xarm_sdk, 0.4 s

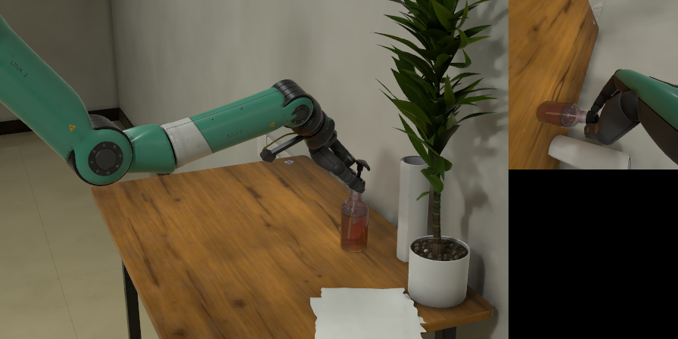R 858 134 150, 59 -28 -75, 35 94 -8, 13, tips 22 36 153, 23 82 154, 9 56 79. Camera 133 -1316 800, 31 88 -36, 94 -34 -2
arm.set_servo_cartesian([858.0, 133.9, 150.2, -173.9, 40.6, 163.7])
arm.set_gripper_position(92)
arm.move_thumb(21.6, 35.6, 153.3)
arm.move_index(23.0, 81.8, 154.4)
arm.move_middle(8.7, 56.0, 78.7)

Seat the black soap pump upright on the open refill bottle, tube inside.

arm.set_servo_cartesian([856.3, 133.2, 147.6, -173.9, 40.6, 163.8])
arm.set_gripper_position(0)
arm.move_thumb(22.6, 44.3, 151.3)
arm.move_index(24.1, 73.4, 152.6)
arm.move_middle(8.7, 56.1, 78.8)
